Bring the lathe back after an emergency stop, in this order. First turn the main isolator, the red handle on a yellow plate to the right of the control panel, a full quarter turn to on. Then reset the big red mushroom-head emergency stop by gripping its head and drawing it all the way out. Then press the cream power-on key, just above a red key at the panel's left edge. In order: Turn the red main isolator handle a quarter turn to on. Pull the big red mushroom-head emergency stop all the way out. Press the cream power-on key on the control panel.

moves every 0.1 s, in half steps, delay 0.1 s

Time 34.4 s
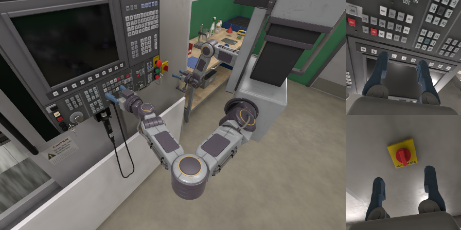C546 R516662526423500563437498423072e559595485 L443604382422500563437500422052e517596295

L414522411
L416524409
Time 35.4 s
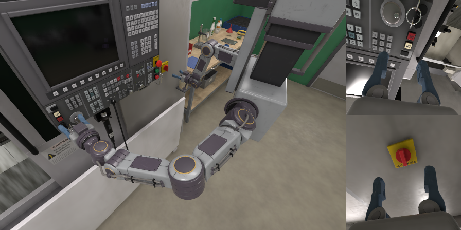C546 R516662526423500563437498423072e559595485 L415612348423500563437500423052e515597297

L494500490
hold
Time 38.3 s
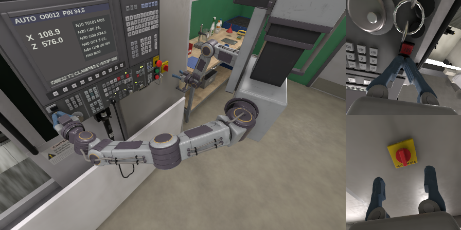C546 R516662526423500563437498423072e559595485 L399612358422499563437500422000e501600316

L514498487498500499540
L534498472499500498540e529488444
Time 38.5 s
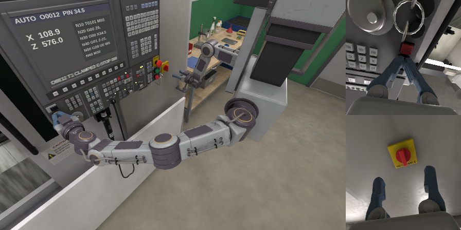C546 R516662526423500563437498423072e559595485 L400612358422500563437500422000e502600316

L557498455500500500540
L572498447500502500540
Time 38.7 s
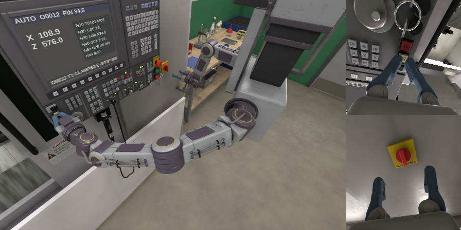C546 R516662526423500563437498423072e559595485 L404612354422500562438500422013e505599309

L581498445500502500540
L579500451500502500540
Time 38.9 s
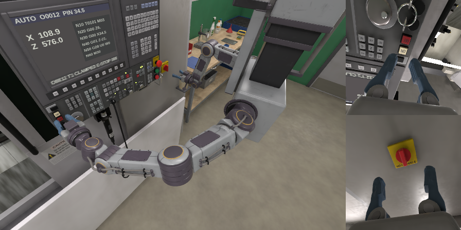C546 R516662526423500563437498423072e559595484 L411612349422500562438500422031e511598301

L573500459500502500540
L562500469500502500532e559508449
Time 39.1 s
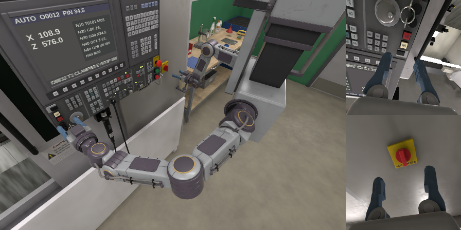C546 R516662526423500563437498423072e559595484 L417612345422500562438500422049e518599295

L547498477
L535498486
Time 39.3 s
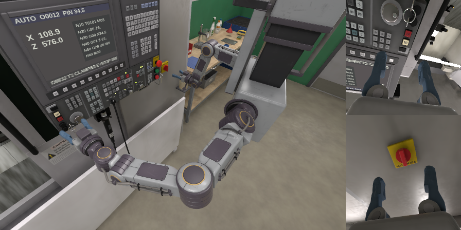C546 R516662526423500563437498423072e559595485 L422612343422500563437500422067e522599291

L520500493
hold
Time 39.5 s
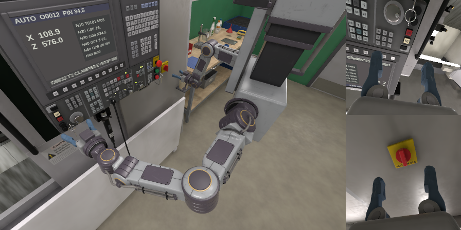C546 R516662526423500563437498423072e559595485 L424612342422500563437500422072e524600289

hold
hold
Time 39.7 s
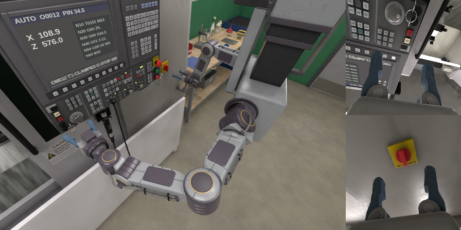C546 R516662526423500563437498423072e559595485 L425612342422500563437500422072e525600289

hold
hold
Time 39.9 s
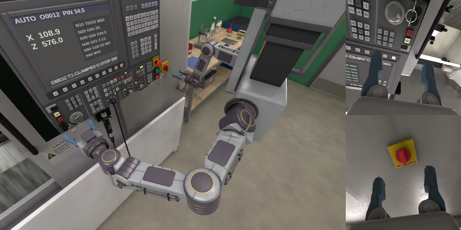C546 R516662526423500563437498423072e559595485 L425612342422500563437500422072e525600289

hold
hold
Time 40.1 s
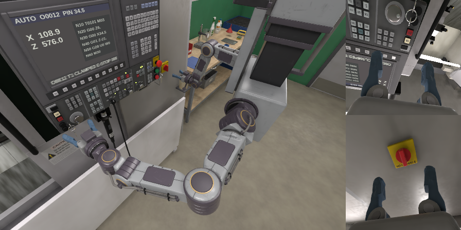C546 R516662526423500563437498423072e559595485 L425612342422500563437500422072e525600289

hold
hold
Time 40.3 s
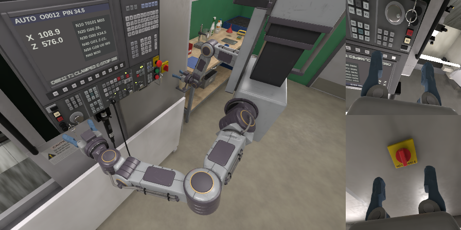C546 R516662526423500563437498423072e559595485 L425612342422500563437500422072e525600289

done
